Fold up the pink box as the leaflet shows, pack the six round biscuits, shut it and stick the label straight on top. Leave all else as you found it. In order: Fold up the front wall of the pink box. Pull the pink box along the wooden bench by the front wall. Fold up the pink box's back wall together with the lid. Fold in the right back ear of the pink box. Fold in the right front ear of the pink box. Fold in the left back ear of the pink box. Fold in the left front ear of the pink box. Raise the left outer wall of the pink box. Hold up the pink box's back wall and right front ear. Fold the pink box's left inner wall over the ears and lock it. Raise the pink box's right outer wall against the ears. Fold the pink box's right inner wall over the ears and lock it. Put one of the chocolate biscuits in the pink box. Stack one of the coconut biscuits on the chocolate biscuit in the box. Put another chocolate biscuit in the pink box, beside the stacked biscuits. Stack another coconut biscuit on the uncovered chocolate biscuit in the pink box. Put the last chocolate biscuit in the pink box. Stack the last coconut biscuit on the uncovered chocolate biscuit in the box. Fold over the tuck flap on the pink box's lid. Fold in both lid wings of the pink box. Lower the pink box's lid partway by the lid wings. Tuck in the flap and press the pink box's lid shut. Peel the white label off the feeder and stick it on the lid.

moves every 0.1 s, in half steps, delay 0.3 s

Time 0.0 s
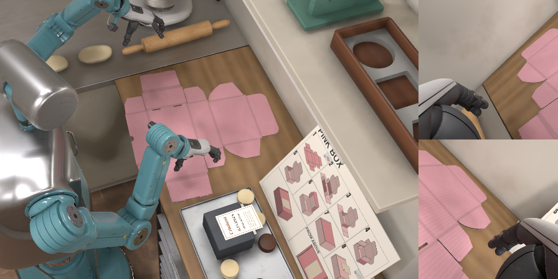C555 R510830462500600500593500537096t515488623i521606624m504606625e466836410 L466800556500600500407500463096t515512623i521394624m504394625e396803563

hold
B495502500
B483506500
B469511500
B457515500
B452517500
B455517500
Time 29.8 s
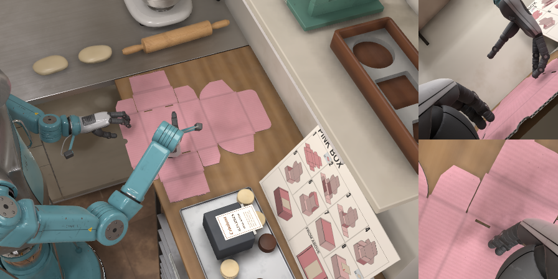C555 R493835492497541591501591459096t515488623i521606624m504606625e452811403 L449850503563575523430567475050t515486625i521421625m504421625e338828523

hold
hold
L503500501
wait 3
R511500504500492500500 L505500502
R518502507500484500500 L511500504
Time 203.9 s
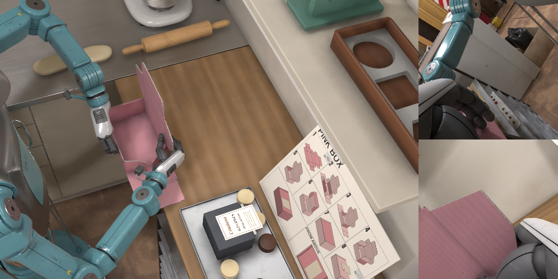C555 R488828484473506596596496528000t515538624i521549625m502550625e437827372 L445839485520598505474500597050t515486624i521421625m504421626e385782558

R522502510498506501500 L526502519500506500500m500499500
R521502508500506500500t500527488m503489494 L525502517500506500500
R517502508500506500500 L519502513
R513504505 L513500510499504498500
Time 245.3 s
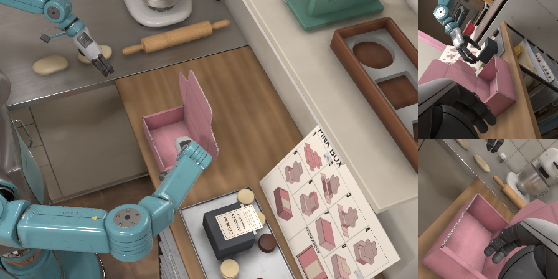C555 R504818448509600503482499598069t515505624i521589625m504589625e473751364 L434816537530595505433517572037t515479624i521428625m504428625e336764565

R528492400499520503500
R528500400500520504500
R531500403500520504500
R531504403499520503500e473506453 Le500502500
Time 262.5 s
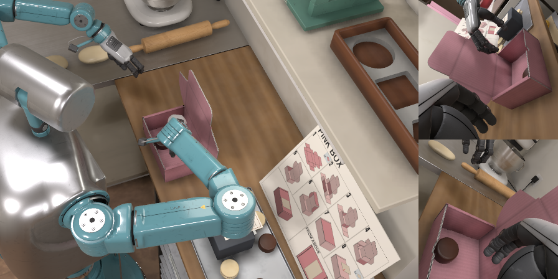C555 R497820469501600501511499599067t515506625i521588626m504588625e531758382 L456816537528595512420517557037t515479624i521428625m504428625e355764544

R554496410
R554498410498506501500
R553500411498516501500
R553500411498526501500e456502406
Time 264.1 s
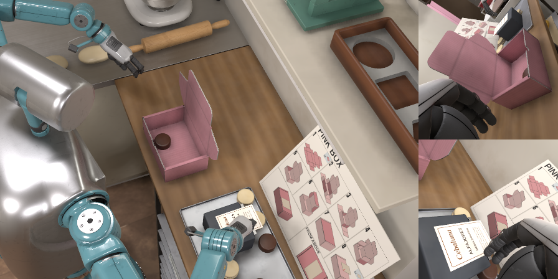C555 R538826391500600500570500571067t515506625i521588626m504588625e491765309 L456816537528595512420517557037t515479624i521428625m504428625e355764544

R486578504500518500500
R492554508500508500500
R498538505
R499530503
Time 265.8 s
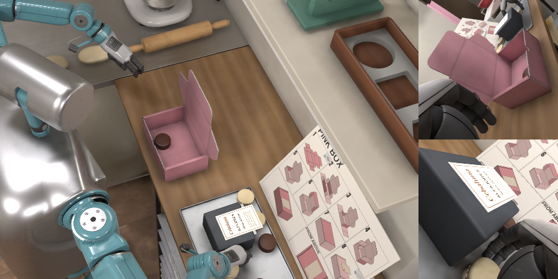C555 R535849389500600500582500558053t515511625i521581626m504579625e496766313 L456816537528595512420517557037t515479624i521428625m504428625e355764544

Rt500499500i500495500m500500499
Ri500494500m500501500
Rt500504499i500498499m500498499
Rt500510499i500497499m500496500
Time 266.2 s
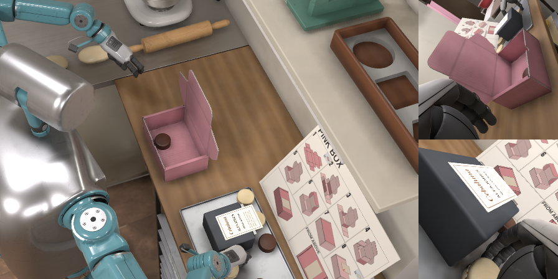C555 R535849389500600500582500558048t515512625i521575626m504576625e496766313 L456816537528595512420517557037t515479624i521428625m504428625e355764544

Rt501515498i499495499m500495499
Ri499493499
R500498500t501513499i499492499m500494499
R500492500
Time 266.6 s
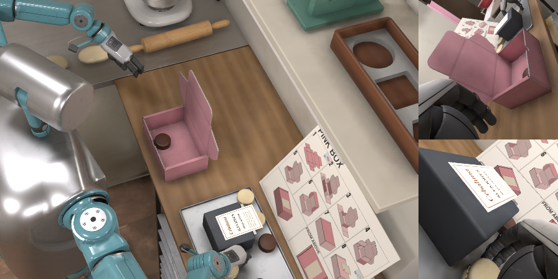C555 R535849389500600500582500558046t515514624i521574625m504575625e496766313 L456816537528595512420517557037t515479624i521428625m504428625e355764544

R500482500
R500466500
R502450499500498500500
R508428499500488500500
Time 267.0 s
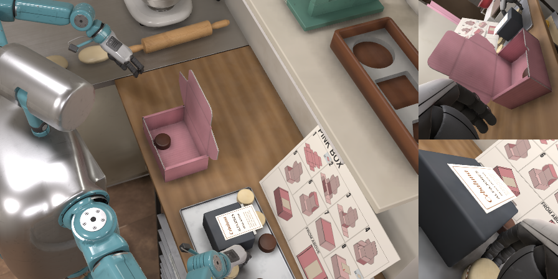C555 R535846388500600500582500558045t516514625i521574625m504575625e496766312 L456816537528595512420517557037t515479624i521428625m504428625e355764544

R515410500500476500500
R514404516500470500500
R508410538500470500500
R492430565500470500500
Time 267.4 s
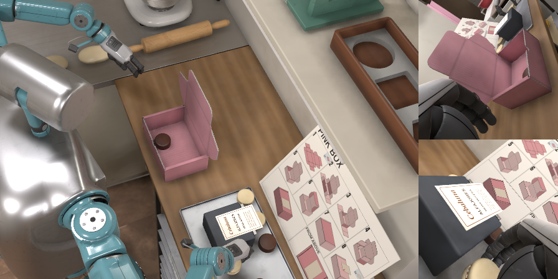C555 R537833388500600500577500564045t516514625i521574625m504575625e490764309 L456816537528595512420517557037t515479624i521428625m504428625e355764544

R477452582500470500500
R466472592500470500500t499513499
R459486595500470500500
R454494593501470502500
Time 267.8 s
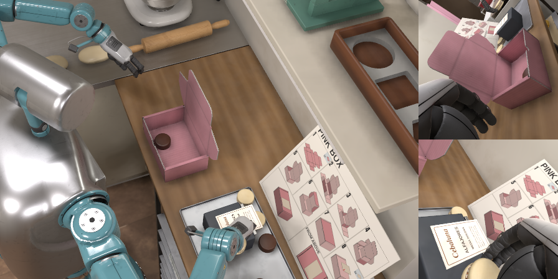C555 R535817403501600500558500581045t516514625i521574625m504575625e496763313 L456816537528595512420517557037t515479624i521428625m504428625e355764544

R451496592501470502500
R448496591500470500500e567488573
R448498591500470500500
R448498591502470499500
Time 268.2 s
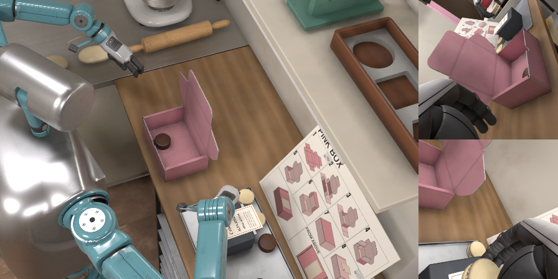C555 R526816419500600500542500591045t515514625i521574625m504575625e511762325 L456816537528595512420517557037t515479624i521428625m504428625e355764544

R447502589503472501500
R447502589500474500500
R446502591500476500500
R446502591
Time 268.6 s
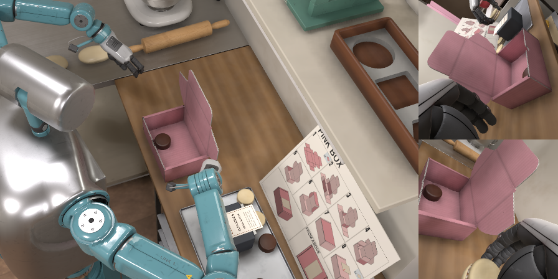C555 R515815438501600500522500598045t515514625i521574625m504575625e524760343 L456816537528595512420517557037t515479624i521428625m504428625e355764544

R446504590t501513498i500493499e523500610
R446504590
R446504590502498499500
R447508589
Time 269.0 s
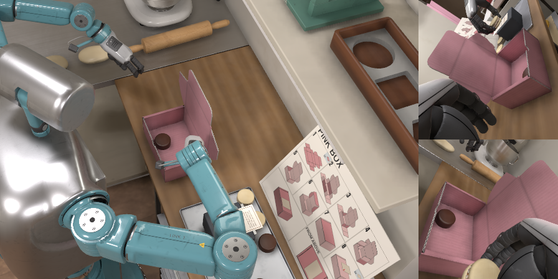C555 R504816457500600499511500599045t515514625i521574625m504575625e530760367 L456816537528595512420517557037t515479624i521428625m504428625e355764544

R447510589e487508609
R447516589
R448524586
R457542576
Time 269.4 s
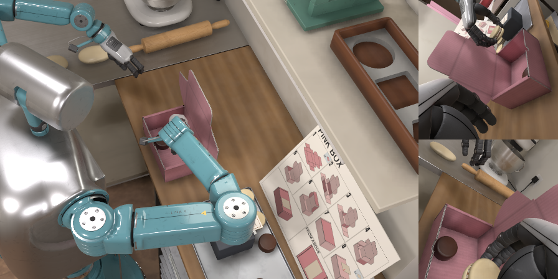C555 R493818476501600500510500599045t515514624i521574625m504575626e529762390 L456816537528595512420517557037t515479624i521428625m504428625e355763544

R467558563e471536568
R483564536
R495562513
R502560499
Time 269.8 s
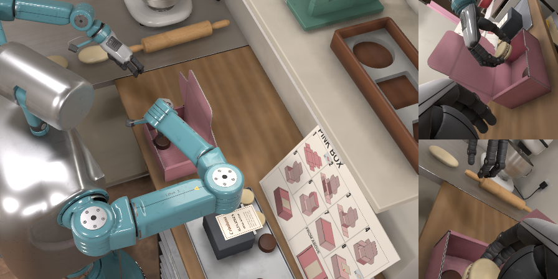C555 R483826492501600500510500599045t515514624i521574625m504575626e523767409 L456816537528595512420517557037t515479624i521428625m504428625e355763544

R503558497
R503544497
R502528499
R500516500
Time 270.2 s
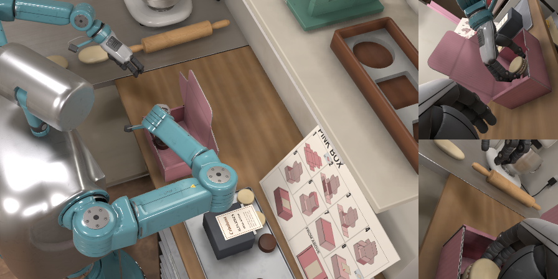C555 R482838493501600500510500599045t515514624i521574625m504575626e521776410 L456816537528595512420517557037t515479624i521428625m504428625e355763544

R500510500
hold
R500502500
hold
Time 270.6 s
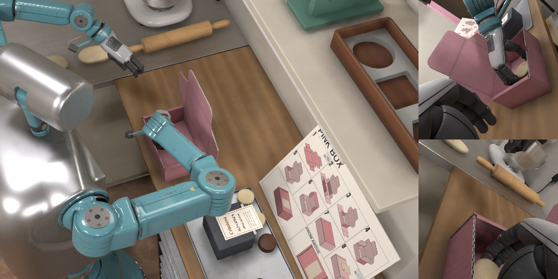C555 R482843493501600500510500599045t515514624i521574625m504575626e521779410 L456816537528595512420517557037t515479624i521428625m504428625e355763544

hold
Rt501510499i500495499m500495499
Rt500503500i500498500m500498500
Rt500499500i500501500m500501500
Rt500499500i500501500
Rt500498500i500502500m500502500
Rt500498500i500503500m500503500
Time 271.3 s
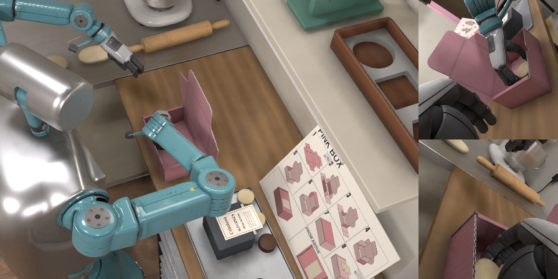C555 R482843493501600500510500599048t515513625i521575626m504576626e521779410 L456816537528595512420517557037t515479624i521428625m504428625e355763544

Rt500495500i500507500m500507500
Rt500495500i500509500m500508500
Rt500498500
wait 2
Rt500501500
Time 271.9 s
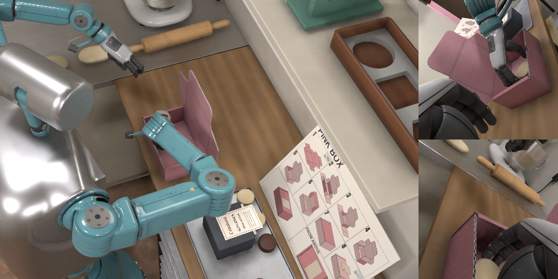C555 R482843493501600500510500599060t515508625i522583626m504583626e521779410 L456816537528595512420517557037t515479624i521428625m504428625e355763544

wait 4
R500482500
R500466500e507472501
R502456499
R500460500
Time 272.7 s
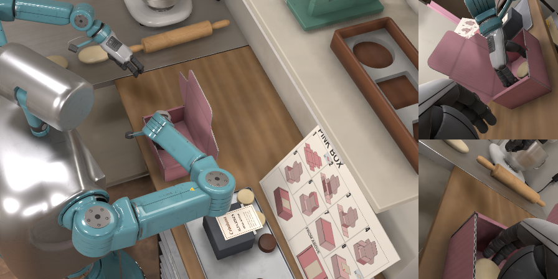C555 R482842493501600500510500599061t515509625i522585626m504585626e521778410 L456816537528595512420517557037t515479624i521428625m504428625e355764544

R500474500
hold
hold
hold
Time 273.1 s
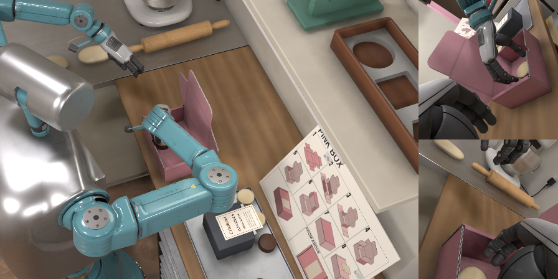C555 R482834493501600500510499599061t515509625i522585626m504585626e522773410 L456816537528595512420517557037t515479624i521428625m504428625e355764544

R509466481t500496500i500504500m500504500
R521434458
R536432434500498500500
R547452418e532460409
R550470410498498501500
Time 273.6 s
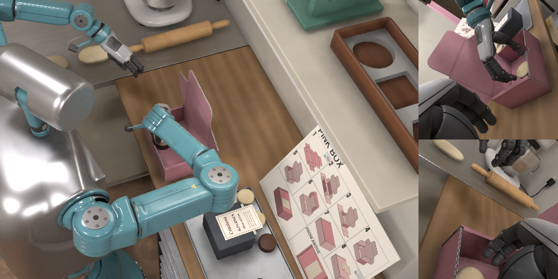C555 R484830491501600500510499599064t515507625i522587626m504587626e524769406 L456816537528595511420517557037t515479624i521428625m504428625e355764544

R551480407498498501500
R553488407
R554492409498498501500e502484385
R554494410
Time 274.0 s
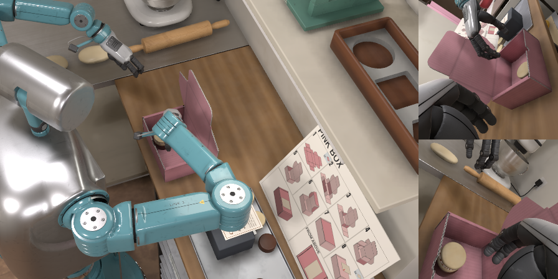C555 R493820474501600500509499600069t515505625i522589626m504589626e530763385 L456816537528595511420517557037t515479624i521428625m504428625e355764544

R554494410500498500500
R556498410
R556500410498498501500
R557500411498498501500
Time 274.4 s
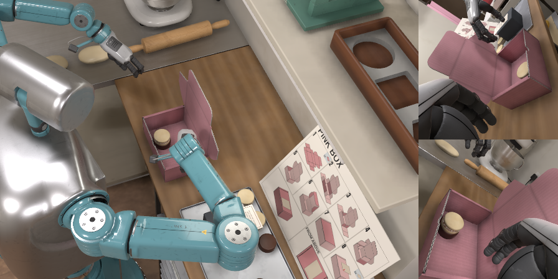C555 R505818455501600500508500600069t515505625i522589626m504589626e529761360 L456816537528595511420517557037t515479624i521428625m504428625e355764544

R557500411498498501500
R559502411
R559504411500498500500
R559504411
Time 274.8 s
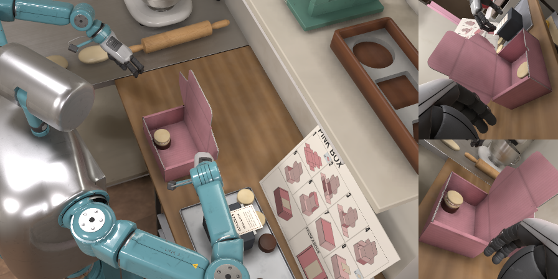C555 R518818434500600501506499600069t515505625i522589626m504589626e521761338 L456816537528595511420517557037t515479624i521428625m504428625e355764544

R558504409497496499500
R558506409
R558510409
R558512409500498500500
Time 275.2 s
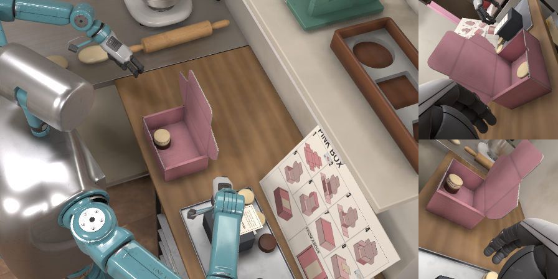C555 R529819418500600501505499600069t515505625i522589626m504589626e510762323 L456816537528595512420517557037t515479624i521428625m504428625e355764544

R558512409
R556518410
R555524412497498499500
R551540416497496499500
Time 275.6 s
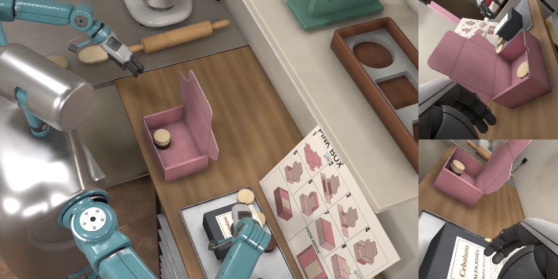C555 R541821399500600501504499600069t515505625i522589626m504589626e502762316 L456816537528595512420517557037t515479624i521428625m504428625e355764544

R543556424
R530576445
R520588467499498498500
R511576484
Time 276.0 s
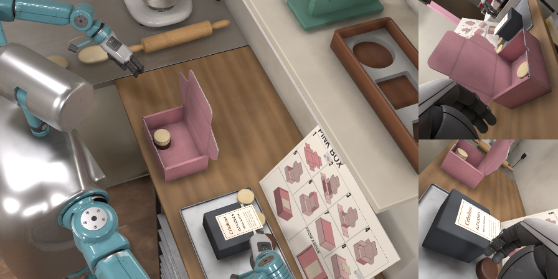C555 R553829379500600500502500600069t515505625i522589626m504589626e500763315 L456816537528595512420517557037t515479624i521428625m504428625e355764544

R505554496
R500538500
R498530501
R500518500
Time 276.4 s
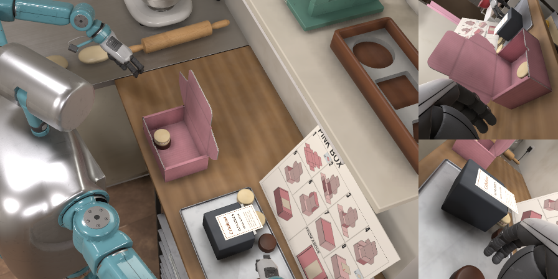C555 R556843374500600500501500600069t515505625i522589626m504589626e504765318 L456816537528595512420517557037t515479624i521428625m504428625e355764544

hold
hold
hold
hold
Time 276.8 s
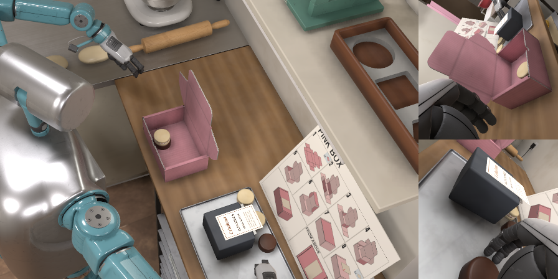C555 R556848374501600500501500600069t515505625i522589626m504589626e505766319 L456816537528595512420517557037t515479624i521428625m504428625e355764544

Rt500502500i500498500m501497500
Rt500504500i500496500m501495500
hold
Rt500504500i500496500m500495500
Rt500504500i500496500m500495500
Rt500504500i500496500m500495500
Rt500504500i500495500m500494500
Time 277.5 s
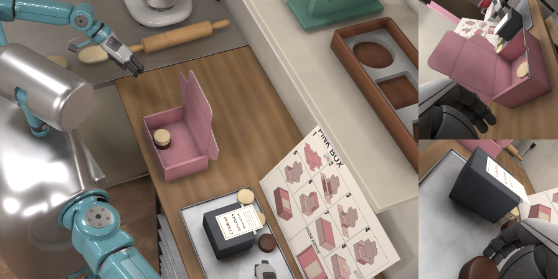C555 R556848375501600500501500600061t515508625i522585626m505584626e505766319 L456816537528595512420517557037t515479624i521428625m504428625e355764544

Rt500504500i500495500m500494500
Rt500504500i500495500m500494500
Rt500504500i500495500m500494500
Rt500499500i500494500m500499500
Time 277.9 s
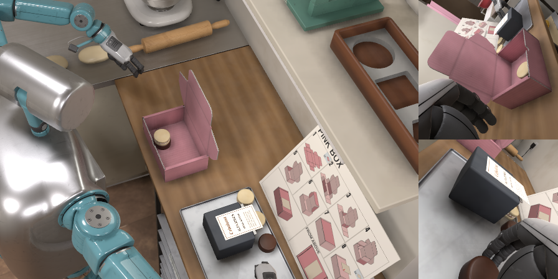C555 R556848375501600500501500600050t515513625i521579626m504577626e505766319 L456816537528595512420517557037t515479624i521428625m504428625e355764544

Ri500494500m500500499
Rt500504500i500498500m500498499
Rt501511499i499497499m500496499
Rt501516498i499495499m500495499
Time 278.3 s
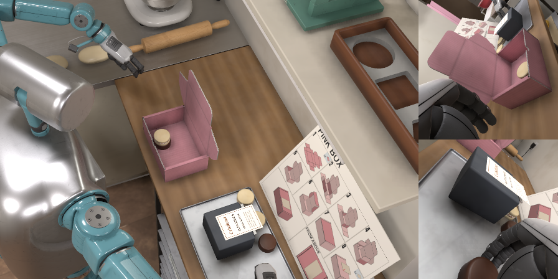C555 R556848375501600500501500600047t515513625i522575626m504574626e505766319 L456816537528595512420517557037t515479624i521428625m504428625e355764544

Rt501514498i499494498
R500496500t500514498i500492499m500494499
R500488500t500513498
R500476500
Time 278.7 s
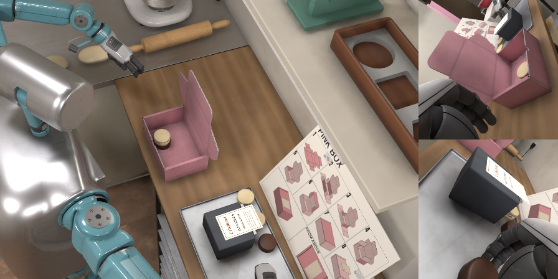C555 R556848374501600500501500600044t515515625i521575626m504573625e505766319 L456816537528595512420517557037t515479624i521428625m504428625e355764544

R497462499
R497438503
R494412511
R487402525
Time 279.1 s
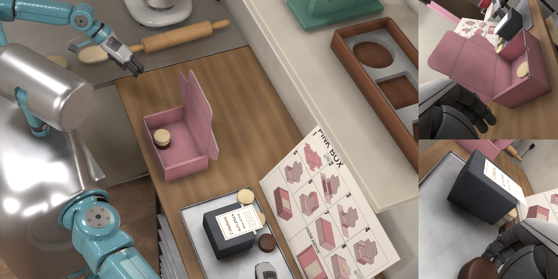C555 R556843374501600500501500600044t515515624i521574626m504573626e504765318 L456816537528595512420517557037t515479624i521428625m504428625e355764544

R474410544501498502500
R463428565
R455450581500498500500
R451466592500496500500
